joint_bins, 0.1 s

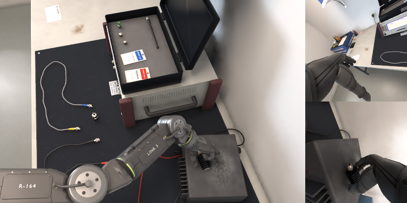R joints 55 57 -58 49 27 -66 35, 525 -664 114, -36 -39 -85, 73 -68 0, 45, tips 13 10 105, 20 69 105, 5 68 105, -9 34 54, -18 33 49. L joints 3 108 17 133 89 -67 51, 416 298 378, 0 0 -100, -100 0 0, 81, tips 13 10 103, 18 -89 104, 3 -89 105, -11 -90 102, -24 -88 86. Torso joints 830. Camera 194 -669 969, 44 27 -85, 52 -86 -1

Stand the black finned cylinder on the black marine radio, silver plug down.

123 134 135 133 141 134 128 143 128 128 128 128 128 128 128 128 128 128 128 128 128 128 128 128 128 128 128 128 128 128 255 128 128 128 128 128 128 128 128 128 128 128 128 128 128 128 128
